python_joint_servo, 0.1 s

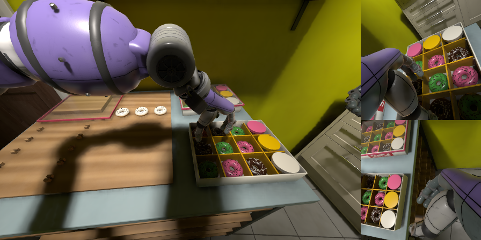R joints 133 85 -66 75 -62 110 -149, 411 -440 181, -41 68 -61, 81 -3 -59, 39, tips 15 20 124, 21 74 125, 4 74 125, -12 75 122. L joints 144 22 -93 112 91 -52 24, 441 -110 86, 0 0 -100, -34 94 0, 72, tips 15 -3 125, 24 -90 126, 6 -90 125, -10 -40 66. Torso joints 237. Base. Camera 220 -6 327, 76 -5 -65, -7 -100 0
right.servo_j([2.318, 1.476, -1.155, 1.308, -1.088, 1.925, -2.598])
right.gripper.move(0.039)
right.move_thumb(0.015, 0.020, 0.124)
right.move_index(0.021, 0.074, 0.125)
right.move_middle(0.004, 0.074, 0.125)
right.move_ring(-0.012, 0.075, 0.122)
left.servo_j([2.510, 0.384, -1.622, 1.956, 1.585, -0.916, 0.422])
left.gripper.move(0.072)
left.move_thumb(0.015, -0.003, 0.125)
left.move_index(0.024, -0.090, 0.126)
left.move_middle(0.006, -0.090, 0.125)
left.move_ring(-0.010, -0.040, 0.066)
torso.move(0.237)
base.move(0.000, 0.000, 0.000)

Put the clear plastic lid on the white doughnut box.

right.move_thumb(0.015, 0.020, 0.125)
left.servo_j([2.510, 0.485, -1.627, 1.996, 1.573, -0.935, 0.430])
left.gripper.move(0.073)
left.move_index(0.024, -0.091, 0.126)
left.move_middle(0.006, -0.091, 0.125)
